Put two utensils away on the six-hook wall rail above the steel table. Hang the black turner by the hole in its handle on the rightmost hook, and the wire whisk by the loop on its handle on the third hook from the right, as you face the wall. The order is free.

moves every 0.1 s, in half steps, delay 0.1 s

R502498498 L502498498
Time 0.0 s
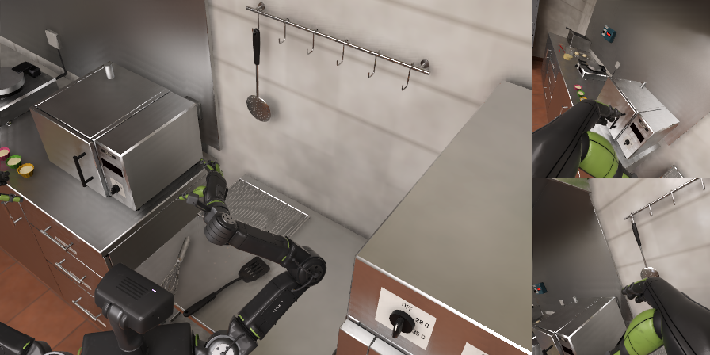C544 R444769528433539563551463578096t515488623i521606624m504606625r487607622l472604602e519811485 L317770526573542553559499419096t515512623i521394624m504394625r487393622l472396602e283822457

hold
Ri501500500r500489501l500498501
Ri502500500m501500500r500458494l502476507
Ri502500500m502500500r502437467l506446496
Rm502500500r503450448l507440468
Rl505462455
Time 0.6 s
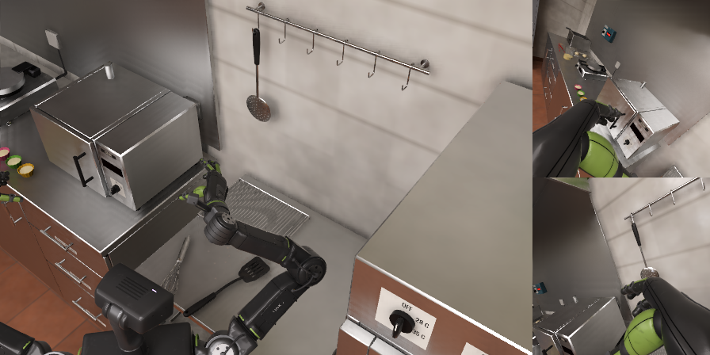C544 R444769528433539563551463578096t515488623i523605624m505606625r488561613l474576609e520811485 L317770526573542553559499419096t515512623i521394624m504394625r487393622l472396602e283822457

Rl501489465
Rl500500486
Rr500501495l500501494
R500496498 L500494498
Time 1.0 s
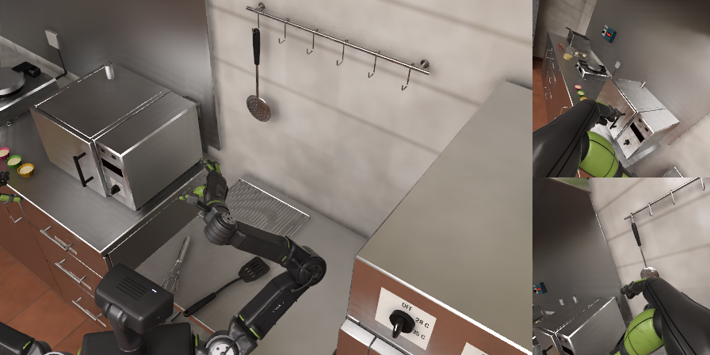C544 R444769528433539563551463578096t515488623i523606624m506606625r490539571l478538563e520811485 L317770526573542553559499419096t515512623i521394624m504394625r487393622l472396602e283822457

R500486498e500486500 L500484498e500486500
R500470500e500470500 L502470500e498472500
R502458500e500460500 L502458500e500460500
R502450498e498456502 L500450498e504454503
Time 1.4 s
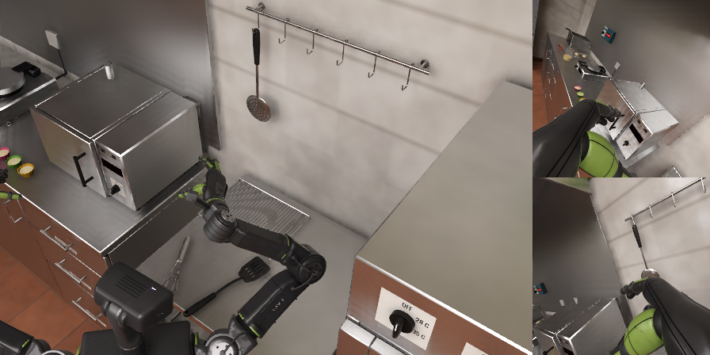C544 R444765528433539563551463578096t515488623i523606624m506606625r490540566l478539560e519808485 L317766526573542553559499419096t515512623i521394624m504394625r487393622l472396602e283818458

R502446498e496454501 L500446498e505450505
R500452498e498456500 L502452498e502454502
R502460498e500460500 L502458498e500460500
R502460498e500460500 L500458498e498460500
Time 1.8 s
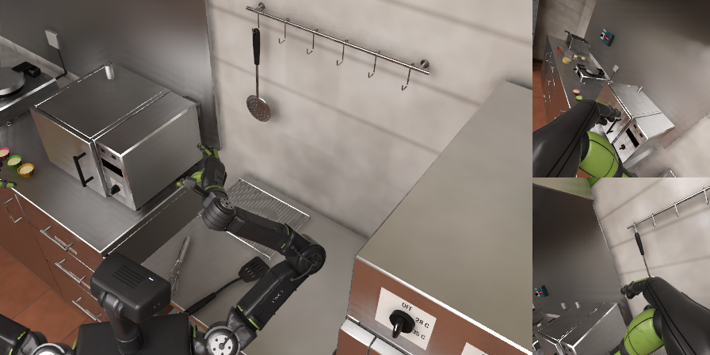C544 R444755528433539563551463578096t515488623i523606624m506606625r490540566l478539560e519798485 L317756526573542553559499419096t515512623i521394624m504394625r487393622l472396602e284808458

R502458498e502460500 L500458498e498460498
R500456498e500458500 L503456496e498458498
R501456496e500458500 L503456496e500458500
R503458496e502460498 L503458496e500460500
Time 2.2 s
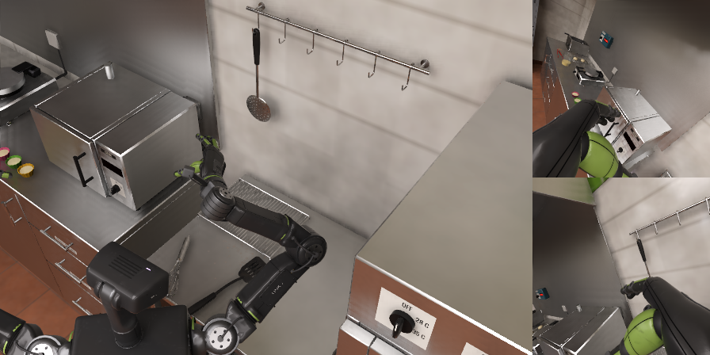C544 R444746529433539563551463578096t515488623i523606624m506606625r490540566l478539560e519789485 L317747526573542553559499419096t515512623i521394624m504394625r487393622l472396602e284799458

R503460496e502462498 L500460498e498462500
R502462498e502462500 L500462498e498462498
R502468498e504466499 L503468496e495468495
R501482496e504478499 L503480496e495480495
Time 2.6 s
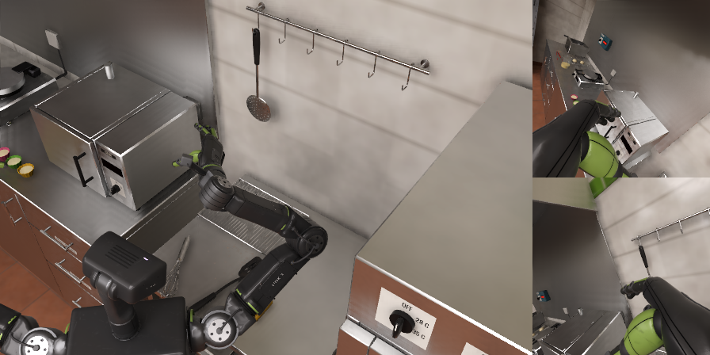C544 R444737529433539563551463578096t515488623i523606624m506606625r490540566l478539560e519780485 L317738526573542553559499419096t515512623i521394624m504394625r487393622l472396602e284790458

R501494496
hold
hold
hold
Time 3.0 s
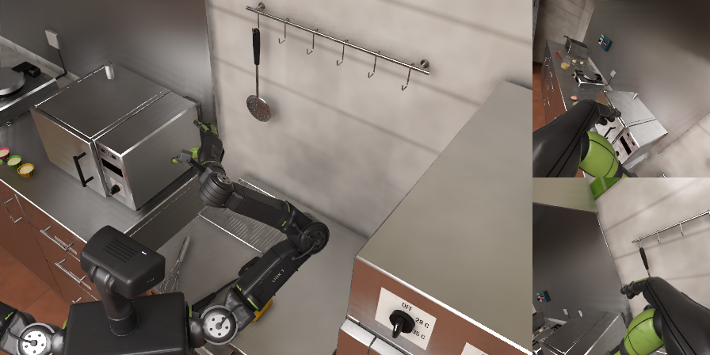C544 R444735529433539563551463578096t515488623i523606624m506606625r490540566l478539560e520777485 L317736526573542553559499419096t515512623i521394624m504394625r487393622l472396602e283788457

hold
R498514500492498501500t500510501i500486501m500489500
R495534503484498502500t500512501i500485501m500488500
R491556507473498502500t500514501i501487500m500488500
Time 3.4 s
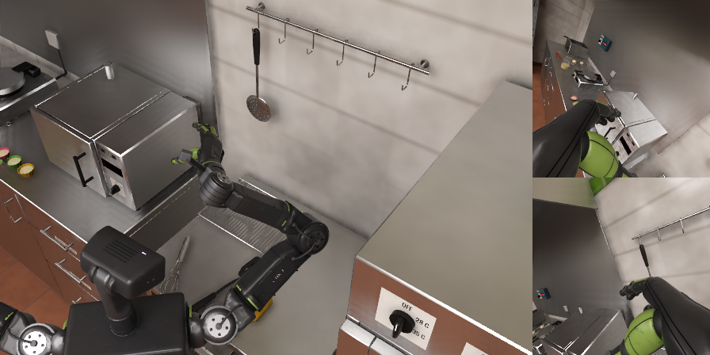C544 R443737529432541560550466580090t515493624i523597626m506600625r490540566l478539560e519777485 L317736526573542553559499419096t515512623i521394624m504394625r487393622l472396602e283788457

R487572506465498501500t500512500i501489500m500488500
R487578506461500503500t500512500i500488500m500488500
R487578508461502503500t500512500i500488500m500488500
R484574510463502503500t500511500i500495500m500488500
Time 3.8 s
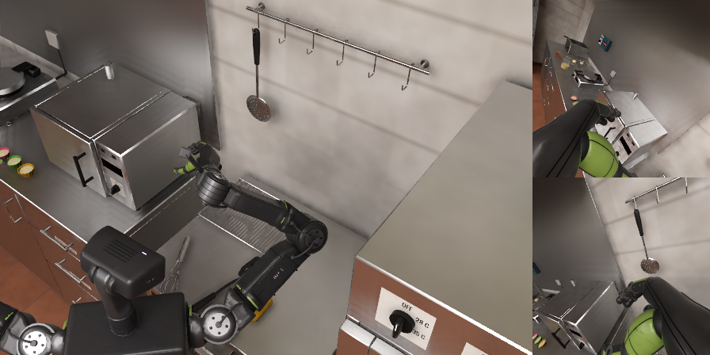C544 R440754530431554548550489586059t515509624i524581625m506585625r490540566l478539560e519780488 L317736526573542553559499419096t515512623i521394624m504394625r487393622l472396602e283788457

R482574512463504503500t500509500i500495500m500495500
R482576512463508505500t500502500m500495500
R482576512463510505500t500503500i500497500e487506518
R482576514463512503500t500504499i500497499m500496499r500500499l500501499
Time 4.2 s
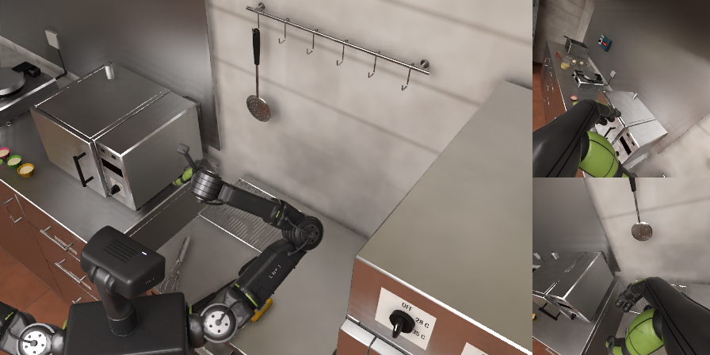C544 R436772533430563534554515583043t515518625i524575625m506576625r490540566l478539560e517782492 L317736526573542553559499419096t515512623i521394624m504394625r487393622l472396602e283788457

R482576516463514503500t500502500i500499500m500499500r500500499
R481578518465514503500r499500500
R481580520467516503500r500500501l501500501
R481582520467518503500
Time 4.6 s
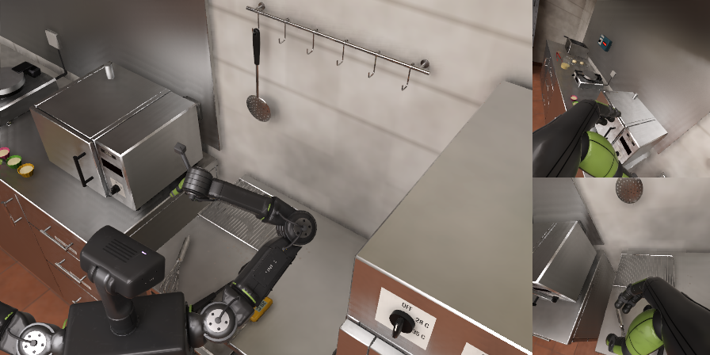C544 R431790537432570523561537570039t515520624i524573625m506574625r490540566l478540559e513785497 L317736526573542553559499419096t515512623i521394624m504394625r487393622l472396602e283788457

R481584522467520502500
R481586524470522500500
R483588524472524498500
R484592526472526496500e466520530
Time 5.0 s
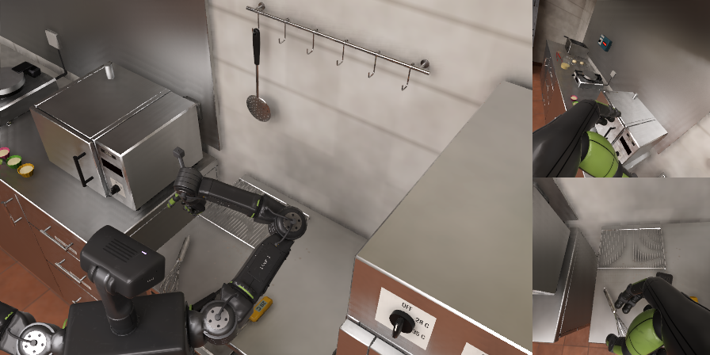C544 R427809542434574516570552548039t515520624i524573625m506574625r490540567l479539560e507790504 L317736526573542553559499419096t515512623i521394624m504394625r487393622l472396602e283788457

R484594528475526494500
R486596528477528491500
R490598529477528489500
R492600529482528487500
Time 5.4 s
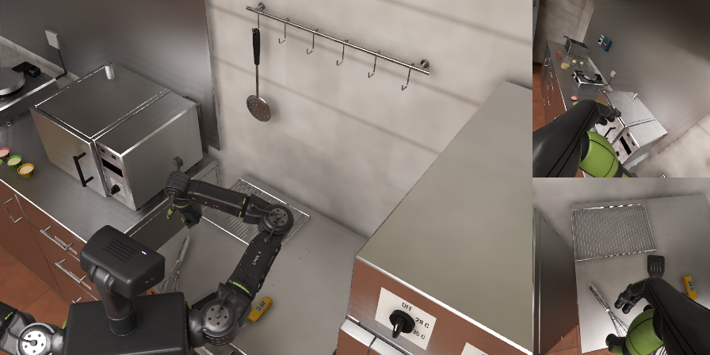C544 R423831548442580514581555522039t515520624i524573625m506574625r490540567l479539560e499796510 L317736526573542553559499419096t515512623i521394624m504394625r487393622l472396602e283788457

R492602529484528486500
R494602527486526482500
R495598523489524480500
R496582518493522481500
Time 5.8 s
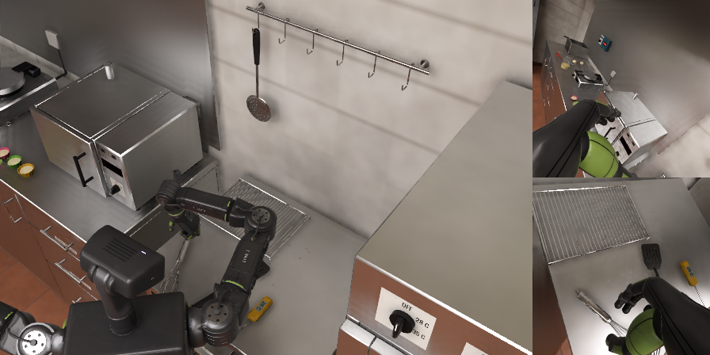C544 R421854555455589514589545498039t515520624i524573625m506574625r490540567l479539560e489804516 L317736526573542553559499419096t515512623i521394624m504394625r487393622l472396602e283788457

R498564512495516481500e452510513
R499544506498510486500e462496509
R502526502499506492500e477498505
R502512500e488498502
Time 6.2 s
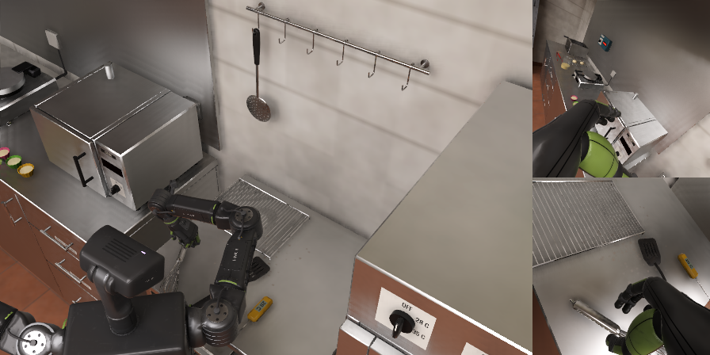C544 R421867558468594514593534487039t515520624i524573625m506574625r490540567l479539560e478807520 L317736526573542553559499419096t515512623i521394624m504394625r487393622l472396602e283788457

R502502498500502498500
hold
hold
hold
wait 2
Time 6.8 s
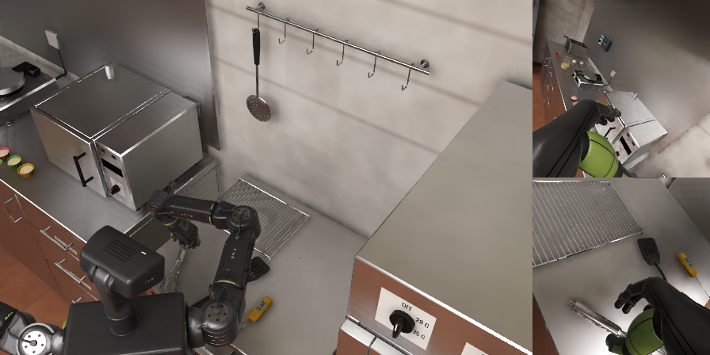C544 R421868558470594515594532485039t515520624i524573625m506574625r490540567l479539560e477807520 L317736526573542553559499419096t515512623i521394624m504394625r487393622l472396602e283788457

R505496497
hold
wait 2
R495508495500500502500
R487522492
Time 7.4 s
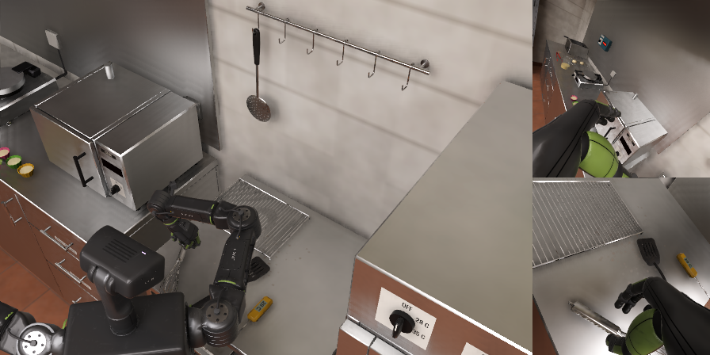C544 R421868558470594515594532485039t515520624i524573625m506574625r490540567l479539560e477807520 L317736526573542553559499419096t515512623i521394624m504394625r487393622l472396602e283788457

R487536492
R491544493
R495540495
R499532496
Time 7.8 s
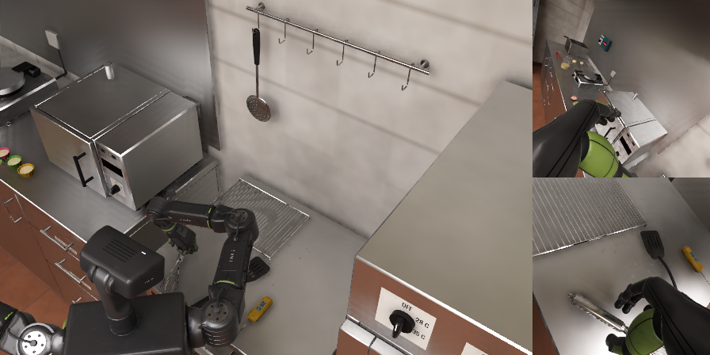C544 R418876557469594514593533485039t515520624i524573625m506574625r490540567l479539560e475811520 L317736526573542553559499419096t515512623i521394624m504394625r487393622l472396602e283788457

R503522496
R502514498
R502506498
hold
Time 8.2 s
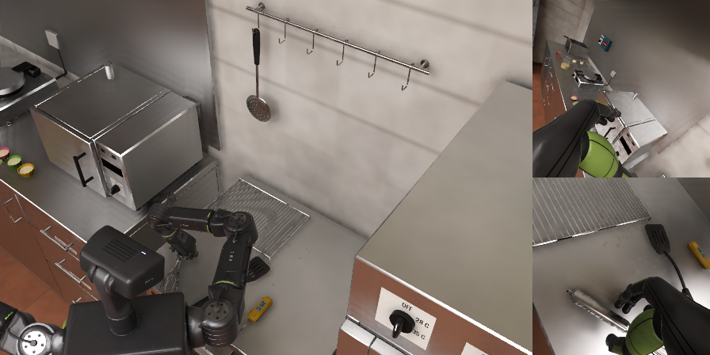C544 R418882557469594514593533485039t515520624i524573625m506574625r490540567l479539560e474814520 L317736526573542553559499419096t515512623i521394624m504394625r487393622l472396602e283788457

hold
R502498498
R502502498
R502508498
R502510498
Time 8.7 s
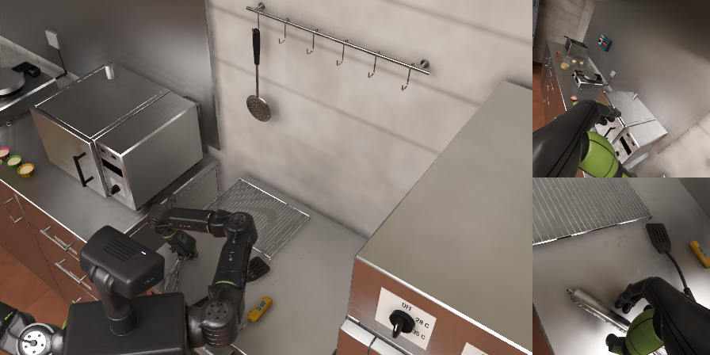C544 R418883557469594514593533485039t515520624i524573625m506574625r490540567l479539560e474814520 L317736526573542553559499419096t515512623i521394624m504394625r487393622l472396602e283788457

R502510498
R502510498
R502510498
R502508498
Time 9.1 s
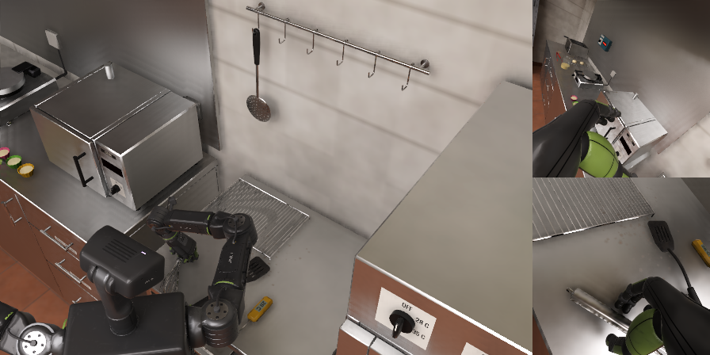C544 R418885557469594514593533485039t515520624i524573625m506573625r490540567l479539560e474816520 L317736526573542553559499419096t515512623i521394624m504394625r487393622l472396602e283788457

R502496498
R500496498i500501500
Ri500501500
hold
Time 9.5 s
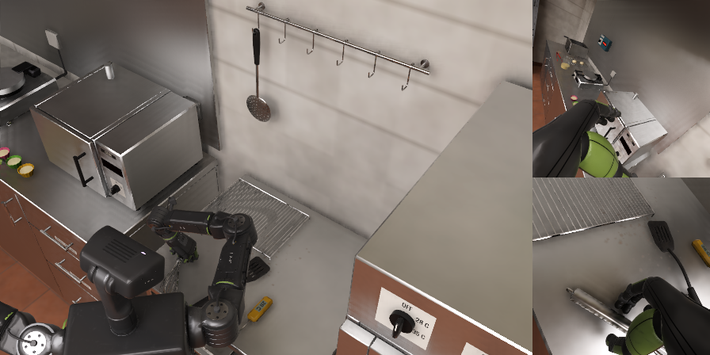C544 R418885557469594514593533485039t515520624i524573625m506573625r490540567l479539560e473816520 L317736526573542553559499419096t515512623i521394624m504394625r487393622l472396602e283788457

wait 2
Rt500505500i500495500m500495500
hold
Rt500505500i500495500m500495500
Rt500505500i500495500m500495500
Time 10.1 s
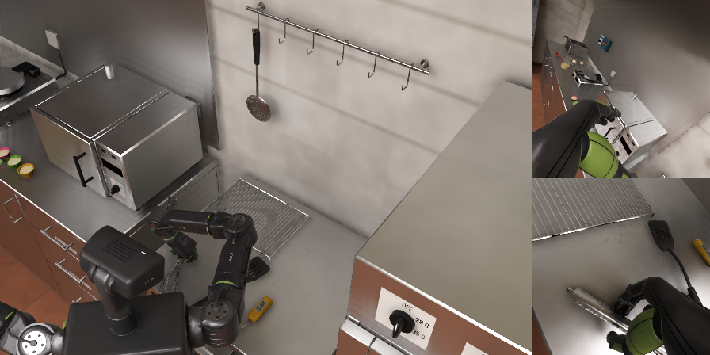C544 R418885557469594514593533485030t515524624i524569625m506569625r490540567l479539560e474816520 L317736526573542553559499419096t515512623i521394624m504394625r487393622l472396602e283788457

Rt500504500i500495500m500495500
Rt500504500i500495500m500495500
Rt500505500i500495500m500495500
Ri500495500m500495500
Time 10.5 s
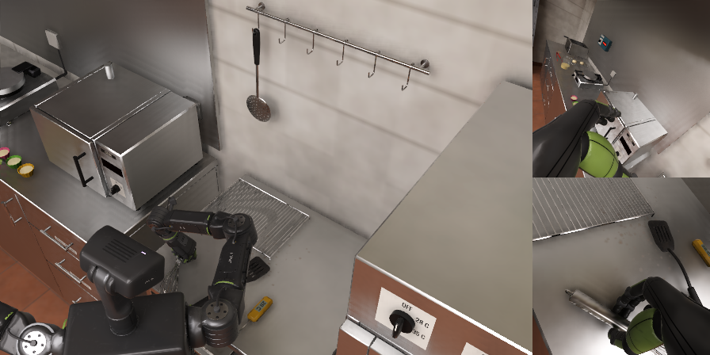C544 R418885557469594514593533485020t515529625i524564626m506563625r490540567l479539560e474816520 L317736526573542553559499419096t515512623i521394624m504394625r487393622l472396602e283788457

Rt500502499i500498499m500499499r500500499
Rt501513496i499494498m500494497r500500498l500500498
Rt502524491i498489496m500490495r500500497
Rt503528489i498486495m499487494r500500497l500500497
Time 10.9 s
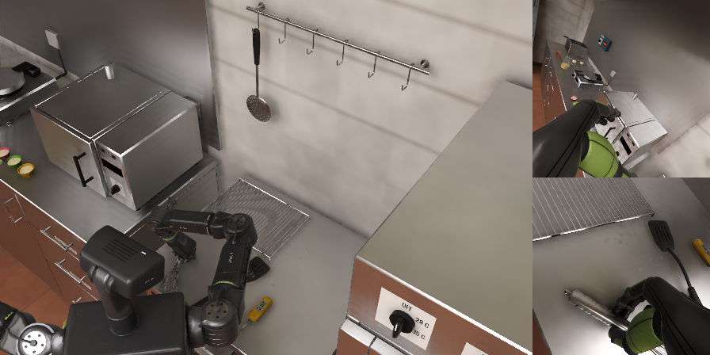C544 R418885557469594514593533485016t515531624i524562625m506562625r490540565l479539559e474816520 L317736526573542553559499419096t515512623i521394624m504394625r487393622l472396602e283788457

Rm499487494r500500497
Ri497486495m499486494r500500497l501500498
Rr500500497l501501498
Rr500500497l501501498
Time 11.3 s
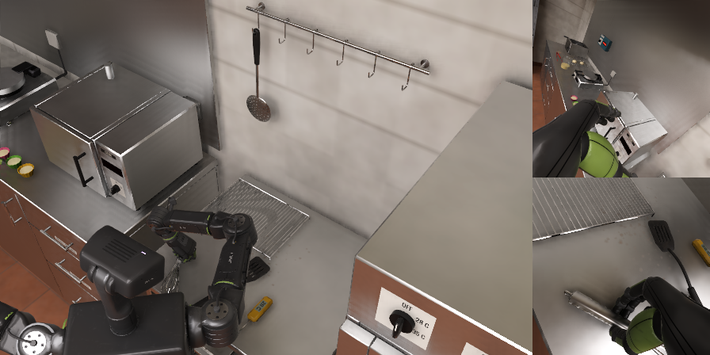C544 R418885557469594514593533485015t515532624i524562625m506561625r490540562l479540556e474816520 L317736526573542553559499419096t515512623i521394624m504394625r487393622l472396602e283788457

Rr500500497l500500498
R502488498l500500498
R500468498r500501497l500500498
R504442499
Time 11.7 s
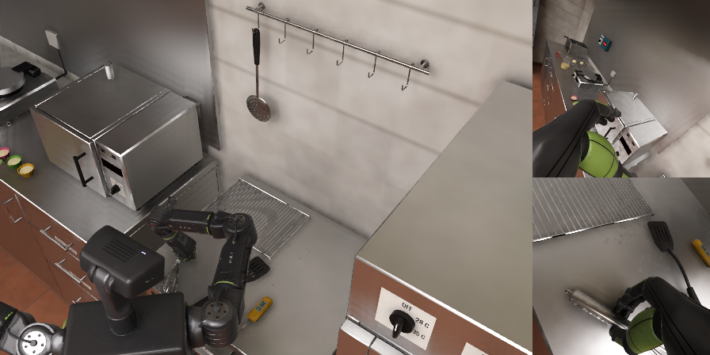C544 R418884557469594514593533485015t515532624i523562625m506561625r491540559l479540553e474815520 L317736526573542553559499419096t515512623i521394624m504394625r487393622l472396602e283788457

R516416500505506507500l500501498
R531400506511510512500
R545400508516514518500r499501499
R553402511519516521500
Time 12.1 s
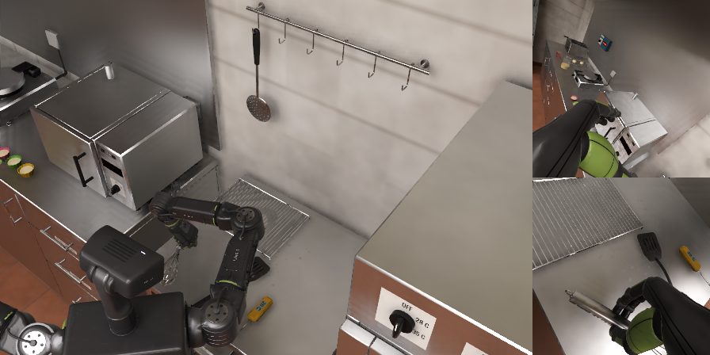C544 R422865558464591521590539483015t515532624i523562625m506561625r491541557l479541551e480807519 L317736526573542553559499419096t515512623i521394624m504394625r487393622l472396602e283788457

R555404512520516519500
R555406510520514517500r500502500l500501500
R555408508520514517500
R557408508522514519500
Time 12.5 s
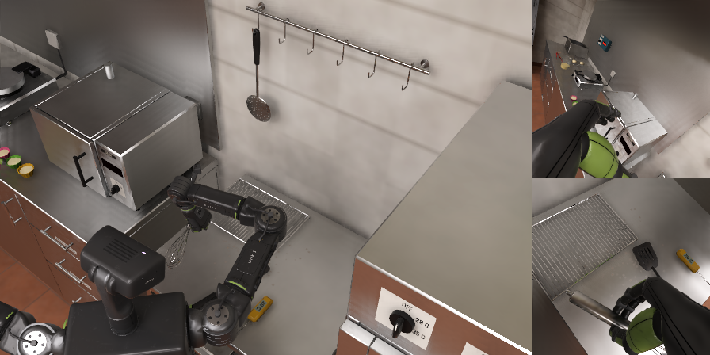C544 R433844561455580539581555480015t515532624i523562625m506561625r490543556l478542551e496800513 L317736526573542553559499419096t515512623i521394624m504394625r487393622l472396602e283788457

R559410508522514519500
R559410508522514517500
R560410506522514517500
R560412506522514517500
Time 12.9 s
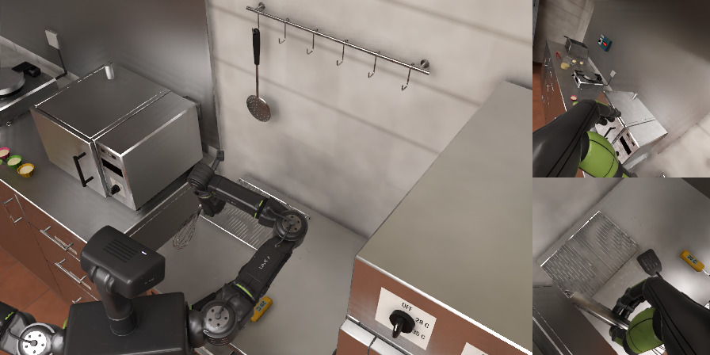C544 R446824564450566557570569482015t515532624i523562625m506561625r490543556l478542551e509795504 L317736526573542553559499419096t515512623i521394624m504394625r487393622l472396602e283788457

R560412506524516517500e540484457
R560410504524516517500
R560412502524514517500
R560414502524514517500
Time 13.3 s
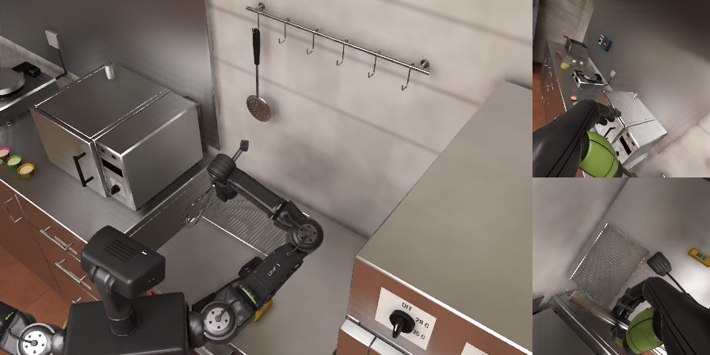C544 R459804567450548572558580487015t515532624i523562625m506561625r490543556l478542551e518793495 L317736526573542553559499419096t515512623i521394624m504394625r487393622l472396602e283788457

R562412503524514517500t502525490
R560412502524514517500
R560412502526516518500
R560414502526516518500
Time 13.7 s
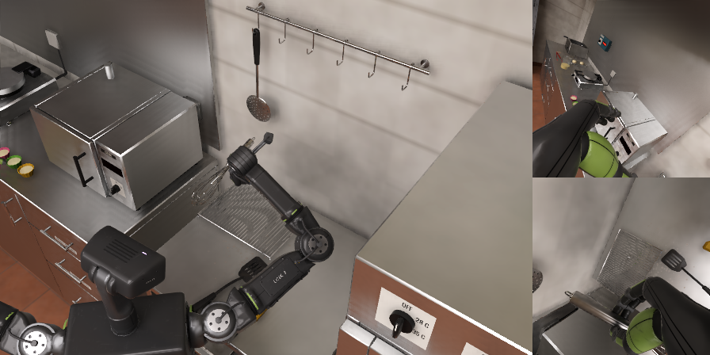C544 R472784568453527584546589497015t515532624i523562625m506561625r490543556l478542551e524792488 L317736526573542553559499419096t515512623i521394624m504394625r487393622l472396602e283788457

R561414500526514518500
R561414498526514518500
R561412498526514518500
R561412498526514518500e506488483
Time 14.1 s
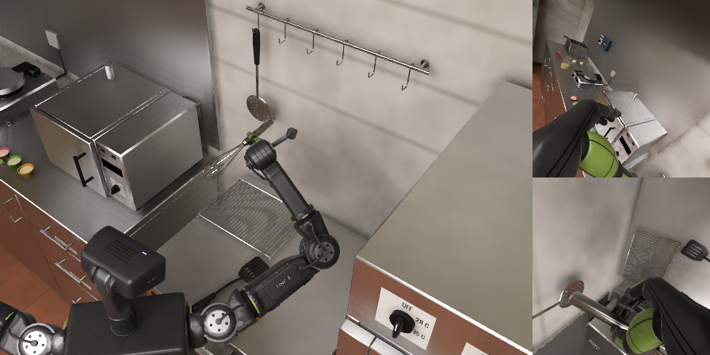C544 R486765569461504592534594510015t515532624i523562625m506561625r490543556l478542551e527792483 L317736526573542553559499419096t515512623i521394624m504394625r487393622l472396602e283788457

R561414498526514518500
R561414498526516518500
R559416498526516518500
R559414498526514518500
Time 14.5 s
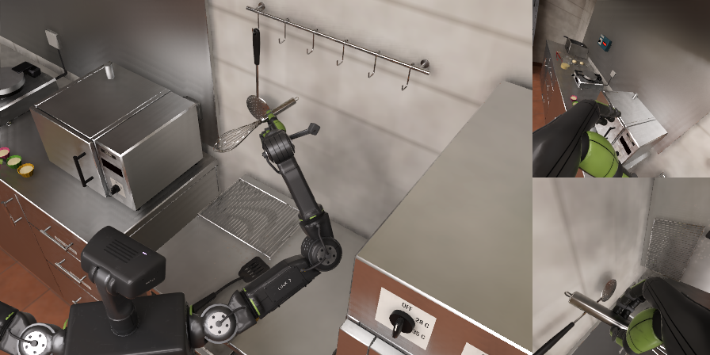C544 R500745570472482594523594525015t515532624i523562625m506561625r490543556l478542551e528789480 L318736526573542553559499419096t515512623i521394624m504394625r487393622l472396602e283788457

R559414498526514518500
R555418498526514518500
R547432494522510515500
R535448495517508510500
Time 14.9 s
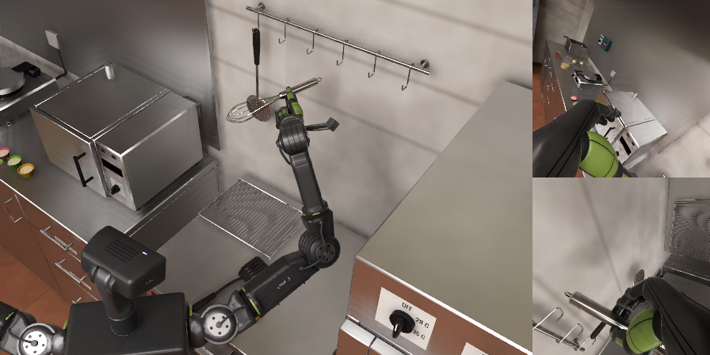C544 R513727570485462591513591540015t515532624i523562625m506561625r490543556l478542551e527786481 L318736526573542553559499419096t515512623i521394624m504394625r487393622l472396602e283788457

R525464495513506508500
R515478496507504505500
R506488497
R500494498502502500500
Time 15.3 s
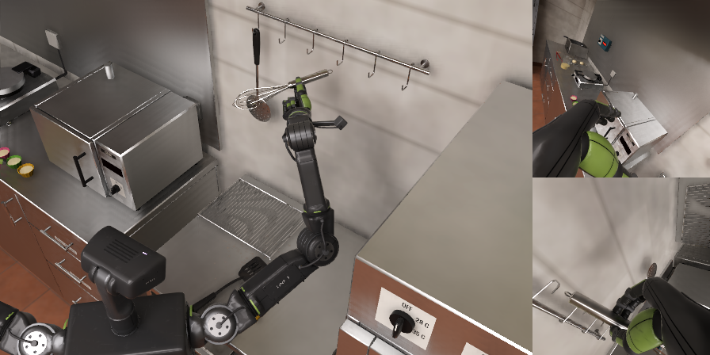C544 R518720570491454589510588546015t515532624i523562625m506561625r490543556l478542551e526785481 L318736526573542553559499419096t515512623i521394624m504394625r487393622l472396602e283788457

hold
hold
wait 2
R499498496
R497498495
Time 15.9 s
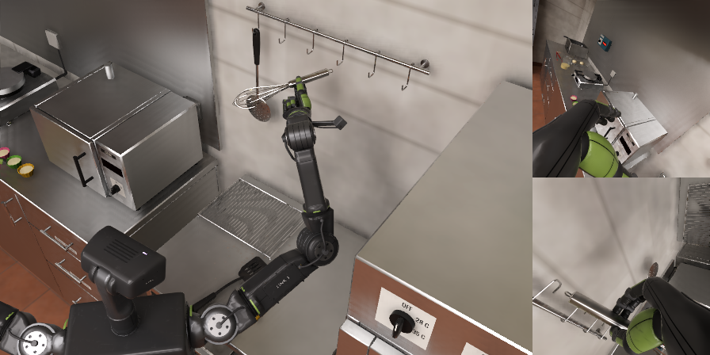C544 R518720570491454588511588547015t515532624i523562625m506561625r490543556l478542551e526784481 L318736526573542553559499419096t515512623i521394624m504394625r487393622l472396602e283788457

hold
hold
R510488497
R520478499
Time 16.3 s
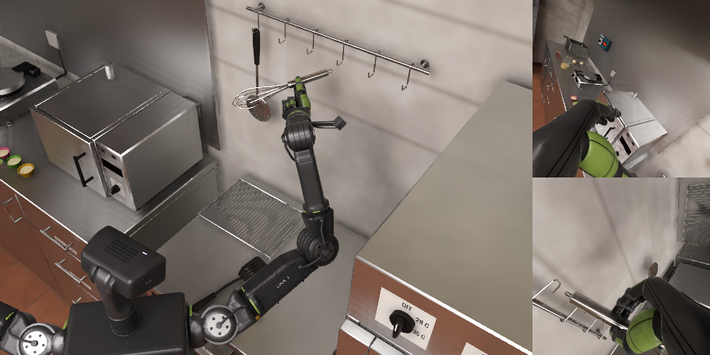C544 R518720570491454588511588547015t515532624i523562625m506561625r490543556l478542551e526785481 L318736526573542553559499419096t515512623i521394624m504394625r487393622l472396602e283788457

R524474501498500502500
R522476503
R515480506500502500500
R511486508
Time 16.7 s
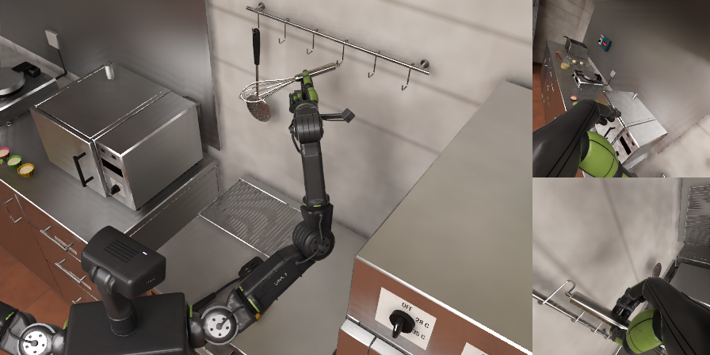C544 R523716571492455589510588546015t515532624i523562625m506561625r490543556l478542551e523780483 L318736526573542553559499419096t515512623i521394624m504394625r487393622l472396602e283788457

R505492507
R501496504
R499500506500500502500
R497502508
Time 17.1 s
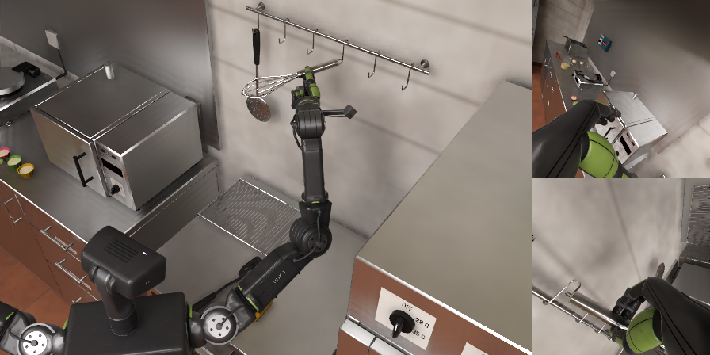C544 R524715573492455589510588546015t515532624i523562625m506561625r490543556l478542551e521779484 L318736526573542553559499419096t515512623i521394624m504394625r487393622l472396602e283788457

R497504510
R497504510t503524491m500486493
R497504508
R497502506
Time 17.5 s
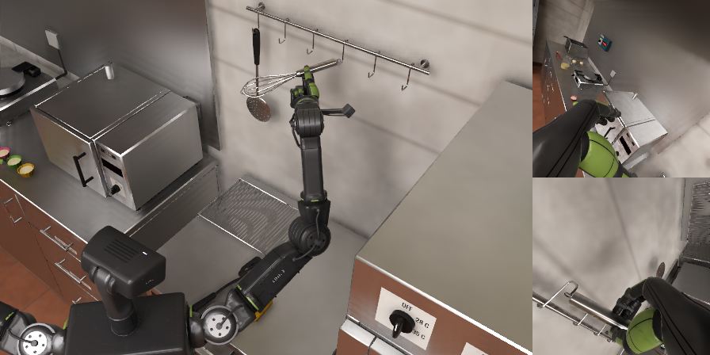C544 R524716576492455589510589545015t515532624i523561625m507561625r490543556l478542551e521779485 L318736526573542553559499419096t515512623i521394624m504394625r487393622l472396602e283788457

R497504504
R500504502
R500506498
R501506494
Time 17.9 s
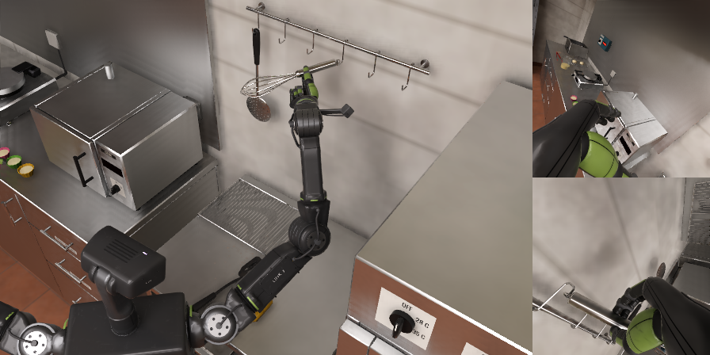C544 R524717577492455589510589545015t515532624i523561625m507561625r490543556l478542551e521780485 L317736526573542553559499419096t515512623i521394624m504394625r487393622l472396602e283788457

R501506492
R501504494
R499502496
hold
